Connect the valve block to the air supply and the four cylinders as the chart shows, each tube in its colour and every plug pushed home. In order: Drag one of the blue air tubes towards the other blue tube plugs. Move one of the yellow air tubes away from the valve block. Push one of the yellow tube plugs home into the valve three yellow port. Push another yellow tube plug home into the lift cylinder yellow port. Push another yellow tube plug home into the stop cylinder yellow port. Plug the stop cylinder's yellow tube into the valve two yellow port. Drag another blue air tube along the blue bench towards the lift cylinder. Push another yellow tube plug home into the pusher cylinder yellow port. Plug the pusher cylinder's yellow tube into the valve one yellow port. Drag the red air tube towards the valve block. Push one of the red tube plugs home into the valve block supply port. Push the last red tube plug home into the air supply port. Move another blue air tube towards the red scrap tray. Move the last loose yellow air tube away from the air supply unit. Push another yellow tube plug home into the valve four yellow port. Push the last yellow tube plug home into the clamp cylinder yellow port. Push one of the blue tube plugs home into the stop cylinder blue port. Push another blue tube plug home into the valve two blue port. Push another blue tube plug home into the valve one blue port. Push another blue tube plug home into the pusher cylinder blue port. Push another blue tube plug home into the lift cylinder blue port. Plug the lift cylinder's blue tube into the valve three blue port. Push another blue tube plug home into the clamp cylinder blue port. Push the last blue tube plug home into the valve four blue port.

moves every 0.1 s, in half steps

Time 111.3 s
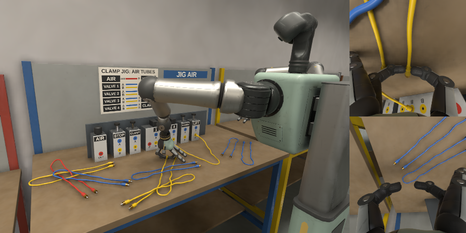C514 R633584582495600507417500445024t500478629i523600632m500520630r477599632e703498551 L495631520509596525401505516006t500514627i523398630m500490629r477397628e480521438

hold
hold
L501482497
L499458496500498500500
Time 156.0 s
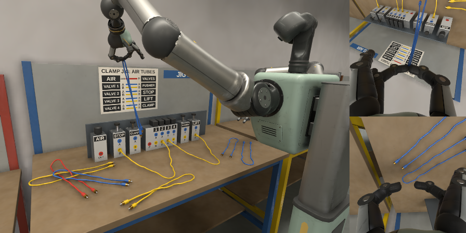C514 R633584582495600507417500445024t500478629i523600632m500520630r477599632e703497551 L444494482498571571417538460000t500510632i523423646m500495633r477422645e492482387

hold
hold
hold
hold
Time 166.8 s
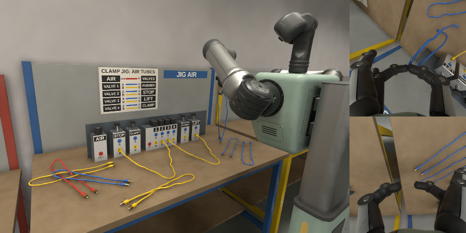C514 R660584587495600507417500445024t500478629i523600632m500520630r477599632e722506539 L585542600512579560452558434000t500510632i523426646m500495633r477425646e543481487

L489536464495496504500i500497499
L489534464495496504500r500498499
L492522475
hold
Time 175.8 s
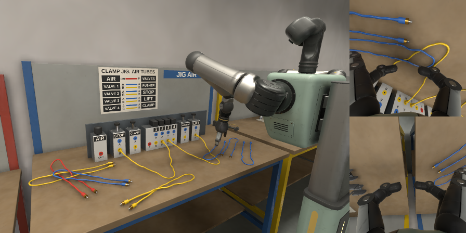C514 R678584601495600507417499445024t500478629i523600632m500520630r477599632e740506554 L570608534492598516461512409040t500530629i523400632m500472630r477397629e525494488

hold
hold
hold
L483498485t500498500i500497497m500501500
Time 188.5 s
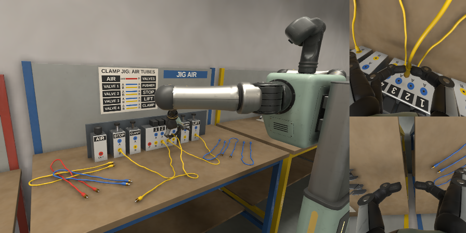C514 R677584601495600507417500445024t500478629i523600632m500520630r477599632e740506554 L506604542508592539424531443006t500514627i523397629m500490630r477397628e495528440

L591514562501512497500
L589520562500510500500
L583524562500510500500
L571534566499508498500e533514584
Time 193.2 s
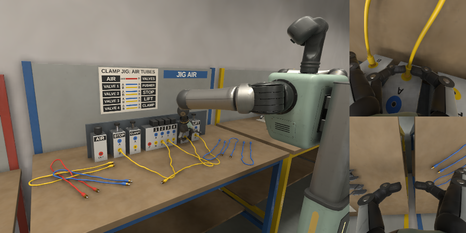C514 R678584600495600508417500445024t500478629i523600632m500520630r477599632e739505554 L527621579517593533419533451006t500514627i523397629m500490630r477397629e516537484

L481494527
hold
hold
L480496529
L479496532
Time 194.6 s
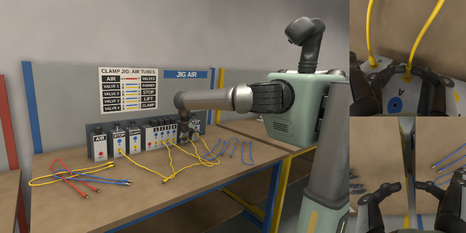C514 R677584602495600507417500445024t500478629i523600632m500520630r477599632e739506554 L529622578516593534421533448006t500514627i523397629m500490630r477401632e512538480

L517492476r500494494e492498488
Lr500495495e499498498
hold
hold
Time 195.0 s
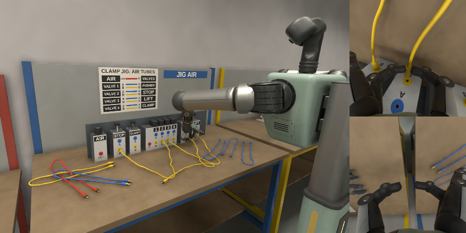C514 R678584600495600507417500445024t500478629i523600632m500520630r477599632e740506554 L531621575513593535422532446006t500514627i523397629m500490630r477396627e511537478

Lr500501501
hold
hold
hold
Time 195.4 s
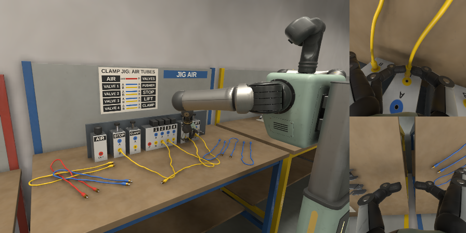C514 R677584601495600507417500445024t500478629i523600632m500520630r477599632e740506554 L531621575514593535422532445006t500514627i523397629m500490630r477397628e511537478

hold
L495500497489514493500
L492500496479524486500
L497496499484518488500
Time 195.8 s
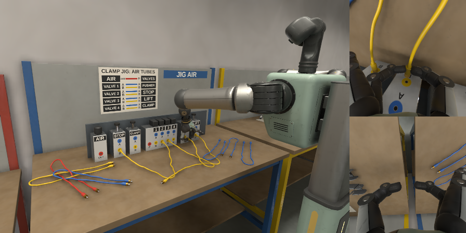C514 R677584601495600507417500445024t500478629i523600632m500520630r477599632e740506554 L530621574521594526419532450006t500514627i523397629m500490630r477397628e515535484

L501496497494506495500
hold
hold
hold
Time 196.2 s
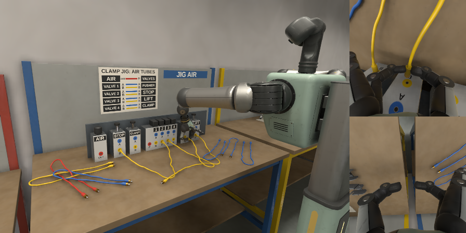C514 R677584601495600507417500445024t500478629i523600632m500520630r477599632e740506554 L530621574524594523419532452006t500514627i523397629m500490630r477397628e517534486

hold
L502500499
hold
hold
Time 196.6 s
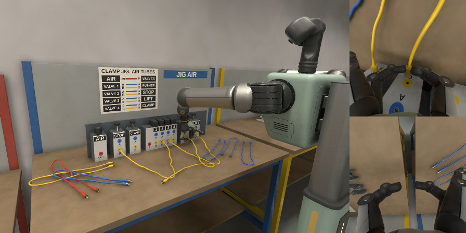C514 R678584601495600507417500445024t500478629i523600632m500520630r477599632e740506554 L530621575524594523419532452006t500514627i523397629m500490630r477397628e517535486

hold
L497498499502500499500
L494498502
L493498504
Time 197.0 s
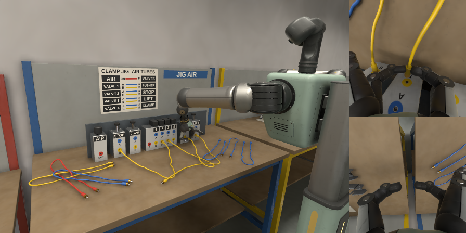C514 R677584601495600507417500445024t500478629i523600632m500520630r477599632e740506554 L530621575524594523419533452006t500514627i523397629m500490630r477397628e517535486

L494498508
L494498508
L494498506
L493498504
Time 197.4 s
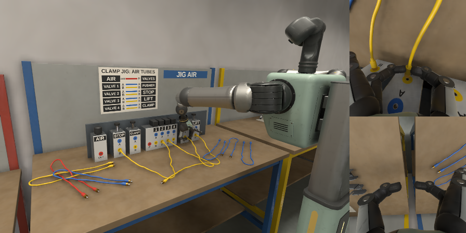C514 R678584601495600507417500445024t500478629i523600632m500520630r477599632e740506554 L528621578524594523419533452006t500514627i523397629m500490630r477397628e520534489

L495498504
hold
L497498499499500498500
L497498499
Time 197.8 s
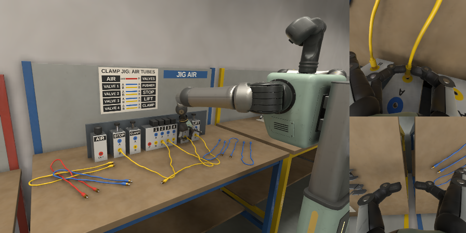C514 R678584601495600507417500445024t500478629i523600632m500520630r477599632e740506554 L528621578523594524419533452006t500514627i523397629m500490630r477397628e520534489

hold
L497498499499500498500
L496498499508498504500
L496496501513494508500
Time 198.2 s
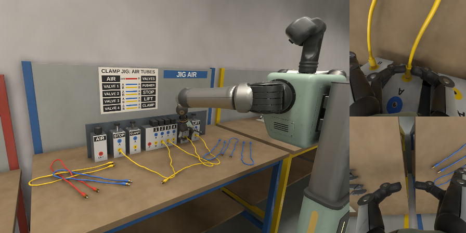C514 R677584601495600507417500445024t500478629i523600632m500520630r477599632e740506554 L527621578520594528419532452006t500514627i523397629m500490630r477397628e518535486

L497496503510496505500
L495496506505498503500
L494496508
L493496511
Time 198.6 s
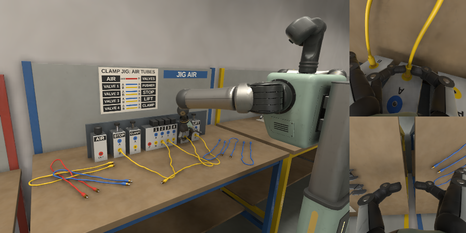C514 R678584600495600507417500445024t500478629i523600632m500520630r477599632e740506554 L527621579518593531418532452006t500514627i523397629m500490630r477397628e516536484

L492496513
L490494514
L490494514r500499500
hold
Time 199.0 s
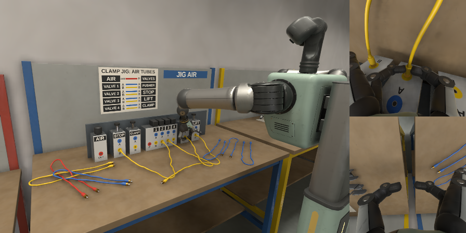C514 R678584600495600507417500445024t500478629i523600632m500520630r477599632e740506554 L527621579518593531418532452006t500514627i523397629m500490630r477396628e516536485

hold
L488494516r500500499
L486496521r500496496
hold
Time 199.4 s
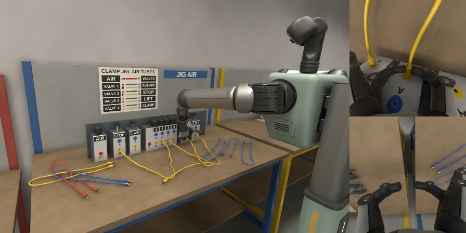C514 R678584600495600508417500445024t500478629i523600632m500520630r477599632e740506554 L527621579519593531418532453006t500514627i523397629m500490630r477396628e517536485

hold
L487494519r500498497
Lr500499498
Lr500500499
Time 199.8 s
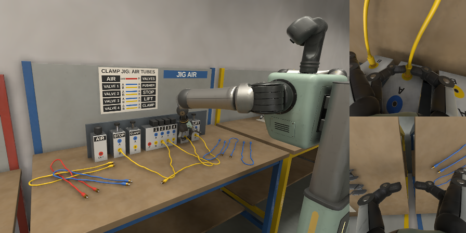C514 R678584600495600507417500445024t500478629i523600632m500520630r477599632e739505554 L527621580518593531417532454006t500514627i523397629m500490630r477396627e517536486

L485494519r500502501
L486494521r500498499
hold
L485494519
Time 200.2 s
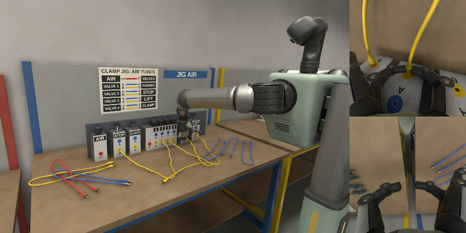C514 R678584600495600508417500445024t500478629i523600632m500520630r477599632e739505554 L526621580518593532417532455006t500514627i523397629m500490630r477395627e517536486

hold
hold
R478500496 L488494516t500491495m500517490
R453500492e474482519 L491494511t500499500m500501500
R429500489e458470528 L492494509t500501500
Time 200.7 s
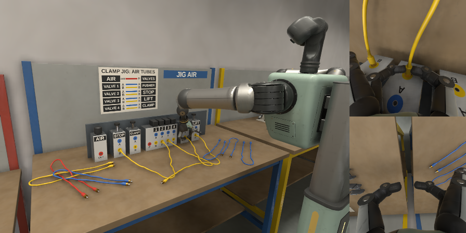C514 R673584599495600508417500445024t500478629i523600632m500520630r477599632e737503556 L526621580518593532417532455007t500515627i523397629m500490631r477395627e517536485

R417500484 L494494508m500500499
R419498482 L495494506t500501499m500501499
R431500482 Lt500501499m500500499
R450500487 L497494505497492497500t500505500m500496499
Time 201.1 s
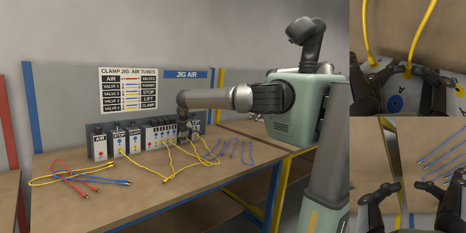C514 R656584596496600508417500445024t500478629i523600632m500520630r477599632e725495562 L526621580518593533417532455010t500516627i523397629m500488631r477395627e516536484

R465498490 L497492503t500509501m500491499r500501500
R482498495 L496478495497488497500t500509502m500490500
L496462482497482499500t500504502m500494501r500499499
R501498497500500500500 L488450456496470501500t500500501r500498498
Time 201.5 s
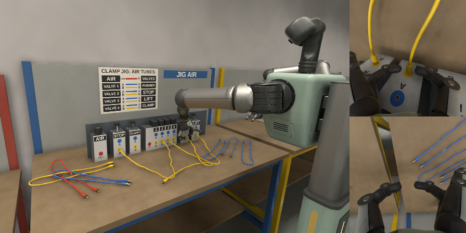C514 R652584596495600507417500445024t500478629i523600632m500520630r477599632e721494564 L527618579517593533419532451027t500524628i523397629m500479630r477400631e514535482

L481446426496458501500m500501500e450480436
L477456400495448504500t500498500m500501500r500498498e449486420
L472472385494442506500e455492418
L469482382494438506500e464492425
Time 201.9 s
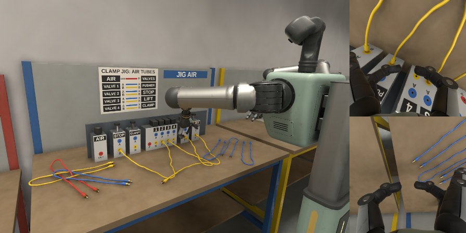C514 R652584595495600507417500445024t500478629i523600632m500520630r477599632e721494564 L521609559501594533441527424024t500522628i523397629m500480631r477398630e503531464

L470488384493438504500e471470436
L470488384491438505500e477444447
R499498498 L471494383491440505500e487434460
L471496383490440503500e492426463
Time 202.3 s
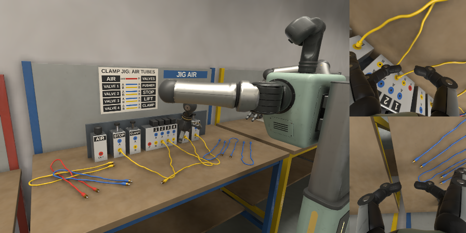C514 R652584595495600507417500445024t500478629i523600632m500520630r477599632e721494564 L515607537485595526475522406024t500522629i523397629m500480631r477398630e497522451

L470496384490440501500e499426469
L468494380488438502500e500430468
L468494380487438500500e502444466
L470494384489440499500e498474454
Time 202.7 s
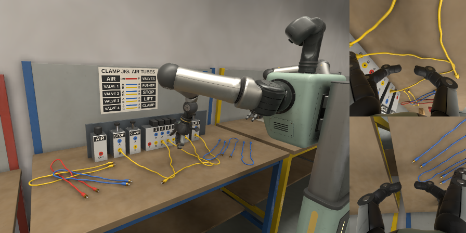C514 R652584595495600507417500445024t500478629i523600632m500520630r477599632e721494564 L507606508475596508525514404024t500522629i523397629m500480631r477398630e497507442

L468494380489438499500e495488443
L470494386489442497500e497488444
L473492393491444497500e498494442
L478494410492450496500e500502448
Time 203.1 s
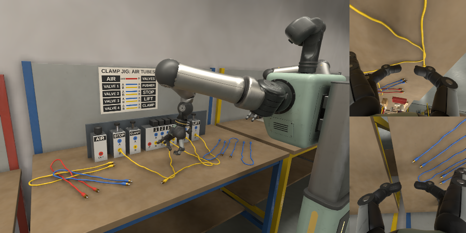C514 R652584595495600507417500445024t500478629i523600632m500520630r477599632e721494564 L501605483477597490564507424024t500522629i523397629m500480631r477398630e496506428

L483494432493460498500e501500462
L490496461493470498500e500496487
L497496484496480499500e500496506
L500498494498490501500e501494510
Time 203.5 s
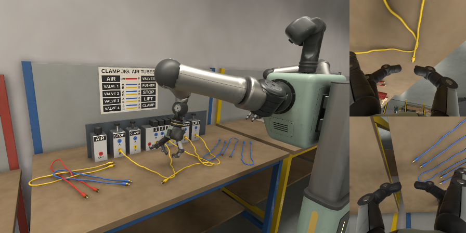C514 R652584595495600507417500445024t500478629i523600632m500520630r477599632e721494564 L498604473482597481581504441024t500522629i523397629m500480631r477398630e496505422

hold
hold
hold
B499500500
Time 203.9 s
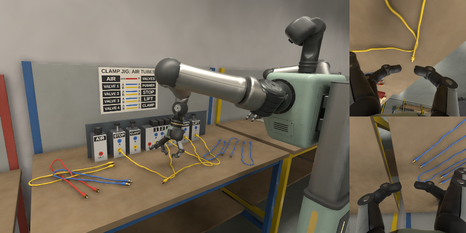C514 R652584595495600507417500445024t500478629i523600632m500520630r477599632e721494564 L498604473482596481582504442024t500522629i523397629m500480631r477398630e496505422

B492505500
B481513500
B473519499
B473519500
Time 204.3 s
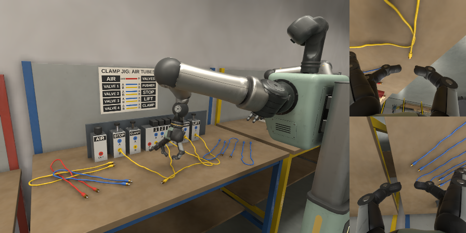C514 R652585588495600507417500445024t500478629i523600632m500520630r477599632e722494555 L498604466482596480581504442024t500522629i523397629m500480631r477398630e496505414

B483512500
hold
hold
hold
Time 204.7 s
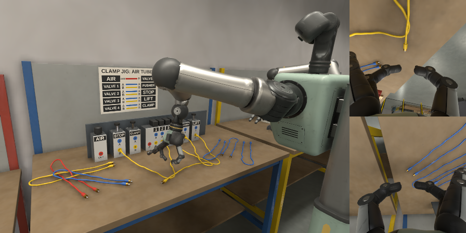C514 R651584581495600508417500445024t500478629i523600632m500520630r477599632e720494550 L498604459482597481582504442024t500522629i523397629m500480631r477398630e496505409

hold
hold
hold
hold
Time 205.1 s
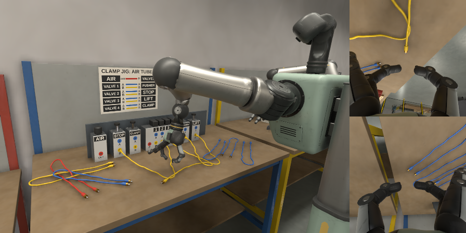C514 R652584581495600508417500445024t500478629i523600632m500520630r477599632e721494550 L498604459482596481581504442024t500522629i523397629m500480631r477398630e496505409

hold
hold
hold
L489514499501504502500
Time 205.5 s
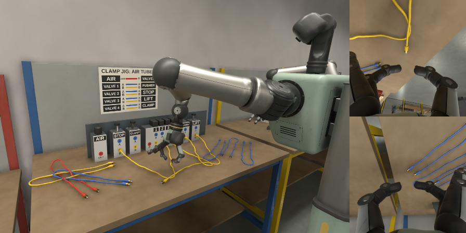C514 R651584582495600507417500445024t500478629i523600632m500520630r477599632e721494550 L498604460482596481581504442024t500522629i523397629m500480631r477398630e496505409

L477532499503506503500
L483540499503506501500
L494538500
L500522500
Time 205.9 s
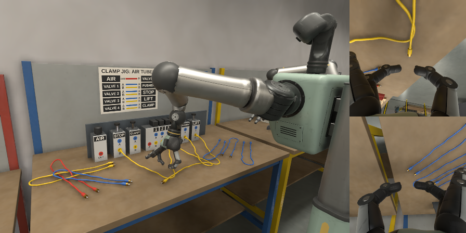C514 R651584582495600507417500445024t500478629i523600632m500520630r477599632e721494550 L494611460481597482579505439024t500522629i523397629m500480631r477398630e495508410

hold
L503498497
hold
hold
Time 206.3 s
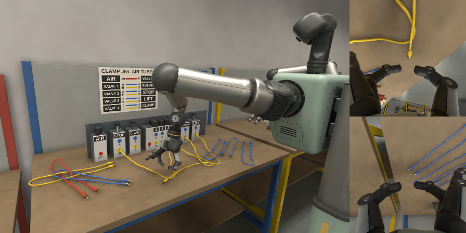C514 R652584582495600507417500445024t500478629i523600632m500520630r477599632e721494550 L494613460480596483579505439024t500522629i523397629m500480631r477398630e495509410

hold
L499512498501498502500
L501526496501498504500
L501538496504498505500
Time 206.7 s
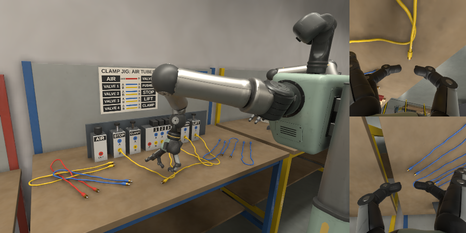C514 R652584582495600507417500445024t500478629i523600632m500520630r477599632e721494550 L494616460479596483580506440024t500522629i523397629m500480631r477398630e495510411

L502544493504498505500
L500544494503498503500
L501540497503498503500e497528503
L501534497e497530503
